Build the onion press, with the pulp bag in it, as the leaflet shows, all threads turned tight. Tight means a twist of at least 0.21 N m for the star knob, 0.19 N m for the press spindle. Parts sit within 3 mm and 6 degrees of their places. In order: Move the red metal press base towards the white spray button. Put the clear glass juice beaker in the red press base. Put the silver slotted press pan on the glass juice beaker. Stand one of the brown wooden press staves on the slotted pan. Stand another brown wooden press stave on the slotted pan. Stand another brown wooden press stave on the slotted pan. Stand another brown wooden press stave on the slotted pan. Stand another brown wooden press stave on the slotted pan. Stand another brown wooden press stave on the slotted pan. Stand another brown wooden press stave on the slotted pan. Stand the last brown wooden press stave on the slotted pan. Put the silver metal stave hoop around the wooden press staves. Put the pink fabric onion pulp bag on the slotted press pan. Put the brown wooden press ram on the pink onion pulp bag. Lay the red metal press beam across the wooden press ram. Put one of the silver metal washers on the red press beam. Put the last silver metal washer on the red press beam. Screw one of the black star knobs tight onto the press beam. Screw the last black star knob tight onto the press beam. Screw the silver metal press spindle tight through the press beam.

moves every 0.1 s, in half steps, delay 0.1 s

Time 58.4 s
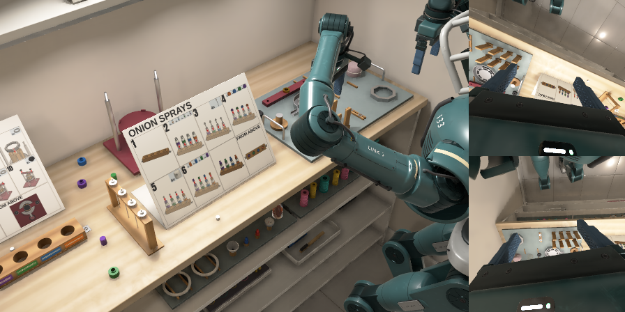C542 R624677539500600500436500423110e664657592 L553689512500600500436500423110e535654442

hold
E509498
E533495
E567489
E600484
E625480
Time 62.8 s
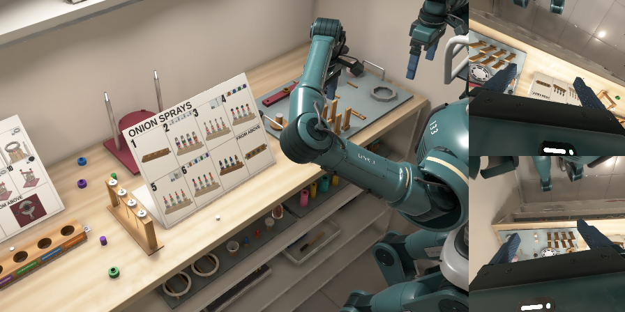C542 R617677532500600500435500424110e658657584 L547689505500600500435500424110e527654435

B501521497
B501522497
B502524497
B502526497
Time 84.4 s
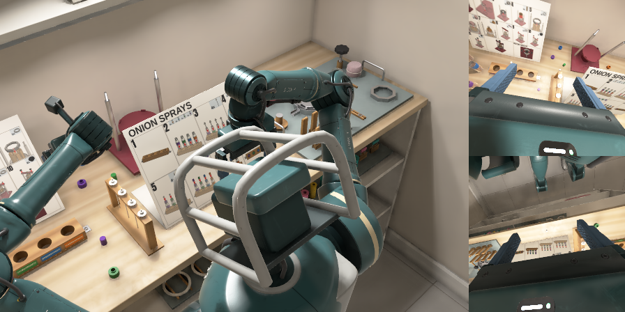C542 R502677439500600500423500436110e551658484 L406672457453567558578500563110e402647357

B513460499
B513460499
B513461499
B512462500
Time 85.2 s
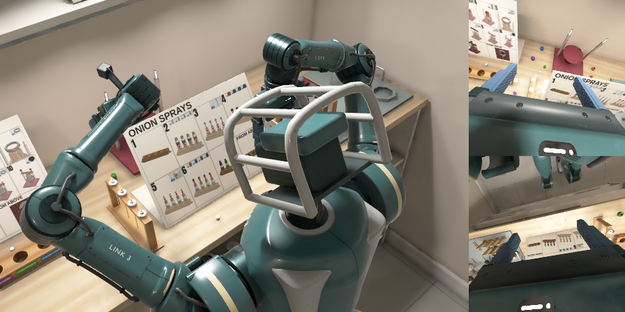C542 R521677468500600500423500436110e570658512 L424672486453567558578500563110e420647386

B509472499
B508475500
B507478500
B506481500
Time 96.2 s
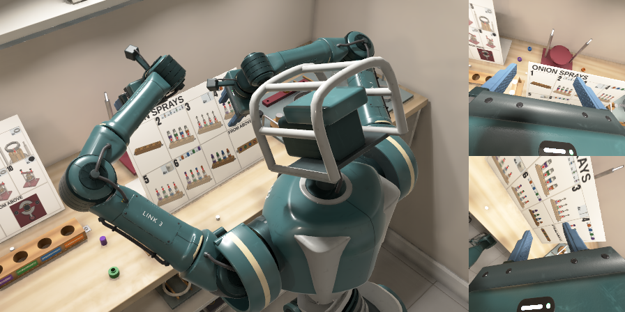C542 R487692511464585539473451583060e571660527 L434672501453567558578500563110e430647401

R485486519492528519500
R483486517491528521500
R482486519489528520500
R482486519490526518500e498494496
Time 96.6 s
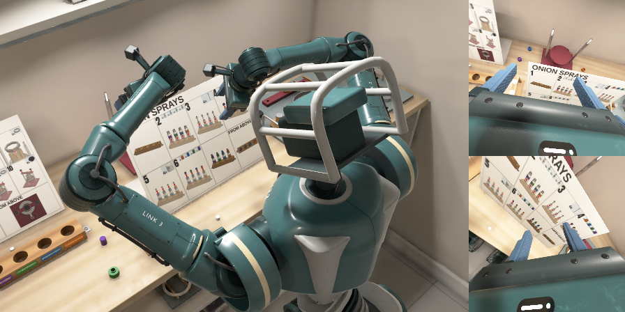C542 R483689515460582541497454589060e570660528 L434672501453567558578500563110e430647401

R485486519492526519500
R485484519492528519500
R485484519489528520500
R483486517489528520500
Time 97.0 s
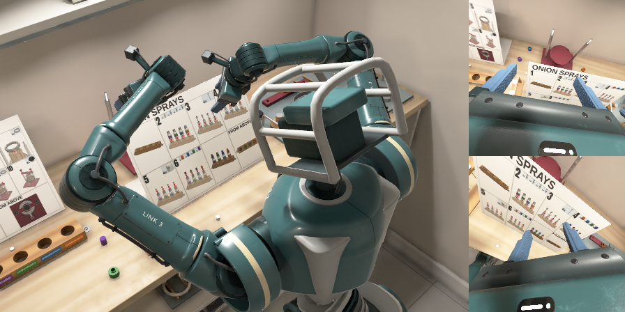C542 R480686519458579544521462590060e569659527 L434672501453567558578500563110e430647401

R485486519490528518500
R485486519490528518500
R485486519490528518500
R483486517491528521500
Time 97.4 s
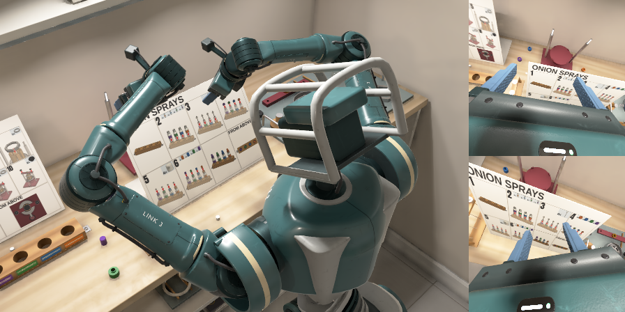C542 R477683523456577546544473586060e567659527 L434672501453567558578500563110e430647401

R485486519491528521500
R486488517490526518500
R486488517490528518500
R487488516490526518500
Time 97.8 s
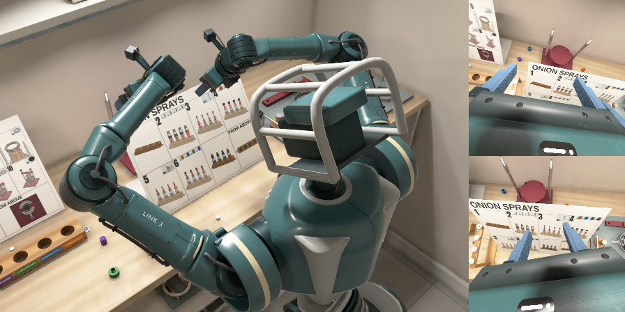C542 R474680527455574550563487576060e565659526 L434672501453567558578500563110e430647401

R487488516492524516500
R490488512494518513500
R491490511495514509500
R495494506498508506500
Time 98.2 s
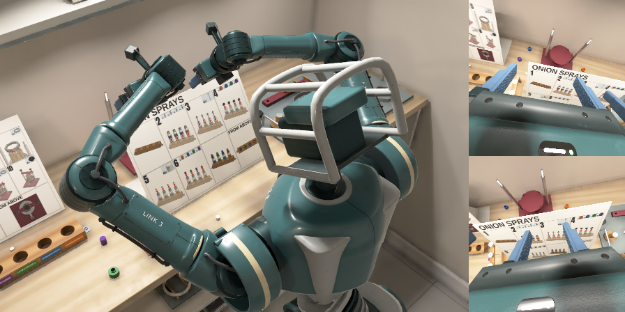C542 R471678530456572553576499566060e563659526 L434672501453567558578500563110e430647401

hold
hold
hold
B501500500
B504501500
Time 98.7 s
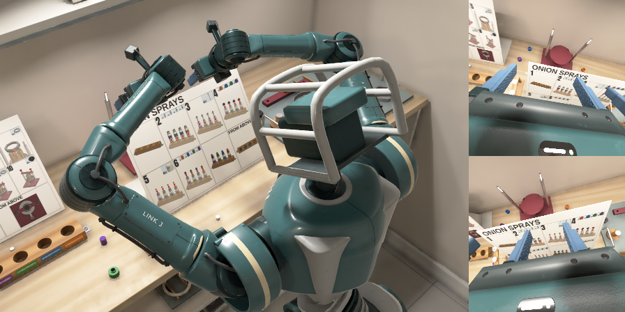C542 R471677531456572553577500564060e563659526 L434672501453567558578500563110e430647401

B507501500
B508501500
B509500500
B509500500
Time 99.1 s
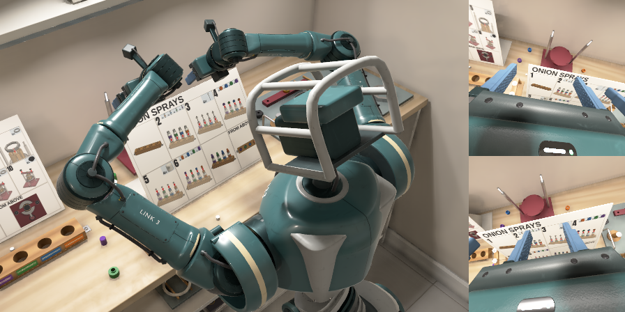C542 R469677533456572553577500564060e561659528 L432672503453567558578500563110e427647403

B509501500
B507501500
hold
hold
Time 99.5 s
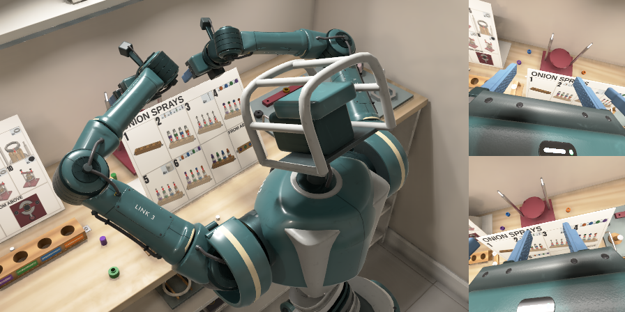C542 R466677535456572553577500564060e559659530 L430672505453567558578500563110e425647405

hold
hold
hold
hold
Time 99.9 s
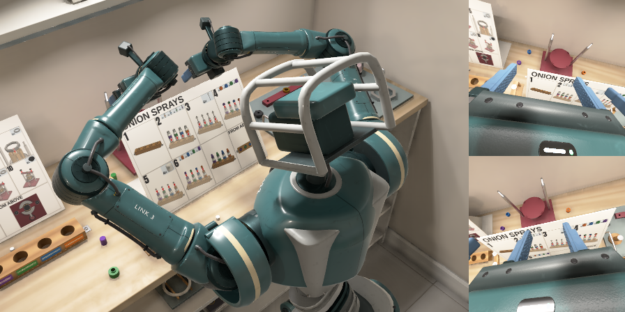C542 R466677535456572553577500564060e559659530 L430672505453567558578500563110e425647405

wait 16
R500498500 L500498500
R500486500e500486500 L500486500e500486500
R500470500e500470500 L500470500e500468500
R500458500e500458500 L500458500e500458500
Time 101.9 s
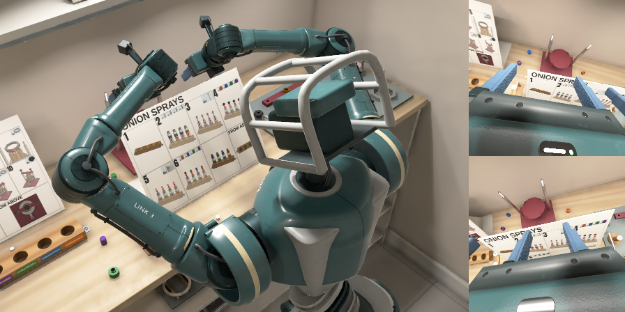C542 R466674535456572553577500564060e559656530 L430668505453567558578500563110e426644405

R500458500e500458500 L500458500e500458500
R500466500e500464500 L500466500e500464500
R500484500 L500484500
hold
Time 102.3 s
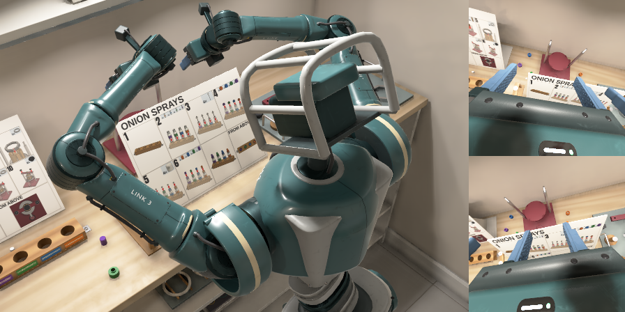C542 R466667535456572553577500564060e559649530 L430661505453567558578500563110e426637405

hold
hold
hold
R494506508 L494508508500502500496
R486516520500498500503 L486518517500502500489
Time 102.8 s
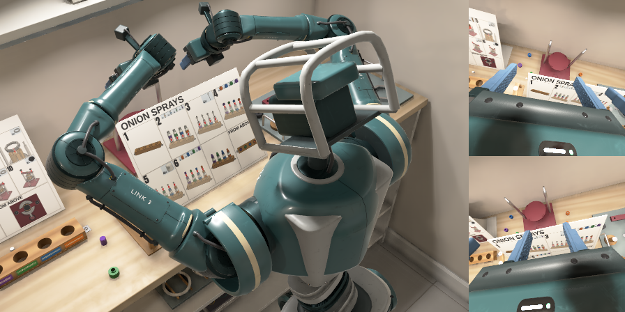C542 R466667535456572553577500564060e559649530 L430662505453567558578500562110e425638406

R482524529500496500500 L479528526498504499500
R481526533502494501495 L478532531498504499492
R477528535502494501500 L473534533500506500500
R474532538502494501493 L471538536500506500492
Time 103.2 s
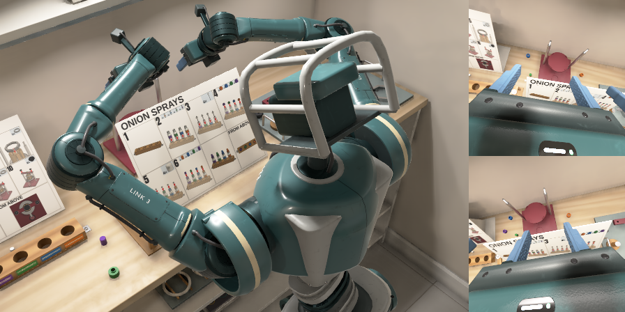C542 R463672541454572552575500566059e558653532 L425668511455568559580500560091e424642409

R472534541502494501500 L468540536500506500500
R472534541502492501500 L470542537500506500492
R472532541502492501500 L470542537498506499500
R472532541502494501497 L470540537498506499492
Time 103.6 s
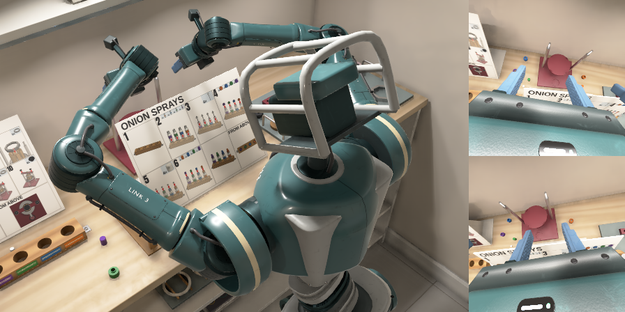C542 R456679550451571551572500570056e555659533 L419676519458568560582500557075e422647414

R472534541502494501500 L468540536500506500500
R472534541502492501500 L470540537500506500491
R472534541500492503500 L468542539500506500500e500522526
R472534541500494503497 L470540540500506500492
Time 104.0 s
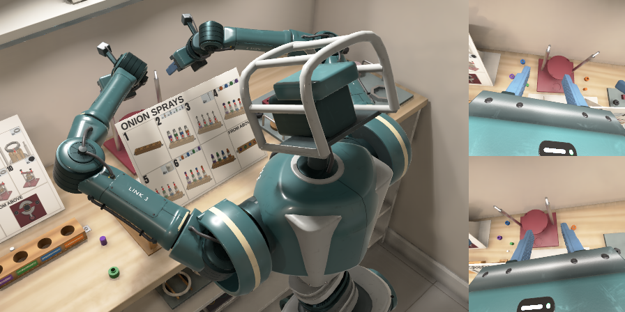C542 R450686559448570548568500573053e552664534 L412685527461569561585500553058e421653419

R470536540502494501500 L471542538500506500500
R470538537502494501497 L471542538498506499497
R468538536 L471542538
R468540533500500500497 L476542539500502500497
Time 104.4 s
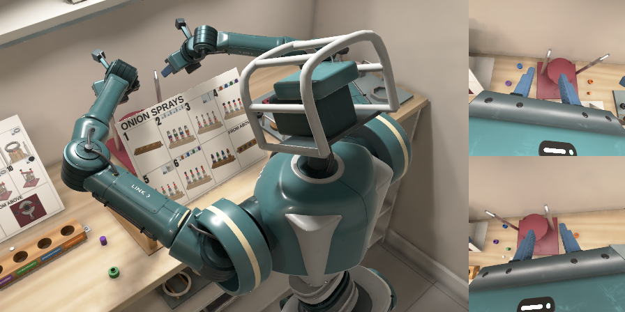C542 R444694567445570546565500576047e547669533 L406694535464570562587500549047e422659426

R470540530 L478542539
R470540527 L478540536502500501497
R471538526 L482538535
R473534524502500501496 L483538533
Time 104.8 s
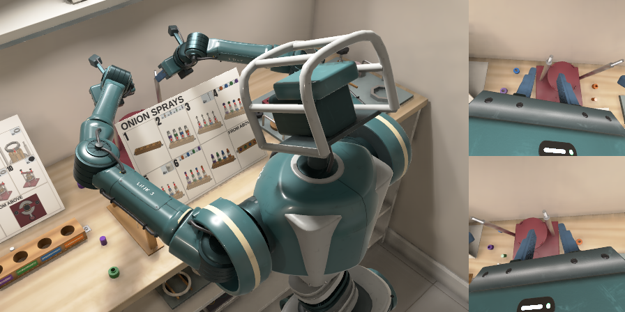C542 R437703573445570546565500576044e539674531 L401703543465569563587500549041e425665434

R478528521 L486532527
R482522516 L488524521
R490512510500500500500 L491512511
R496504502 L497504503500500500503
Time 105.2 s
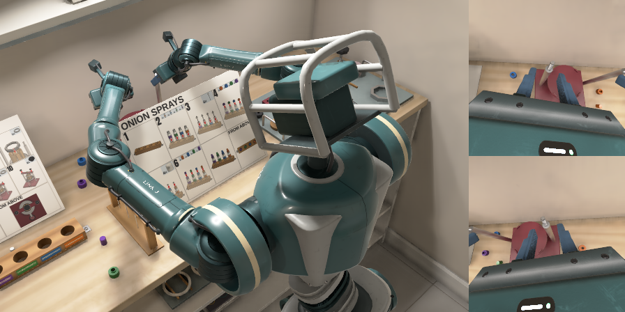C542 R433709577445569547565500576040e534677528 L398709548464569563587501549041e428670439

hold
hold
L499500502500500500496
hold
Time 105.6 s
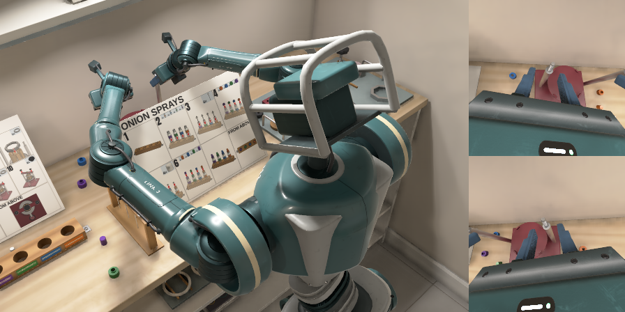C542 R433709577445569547565500576040e534677528 L398709548464569563587501549044e428670439

L500500500
hold
hold
R497502503500500500503 L497502503
R495506506500500500495 L498506506500500500495
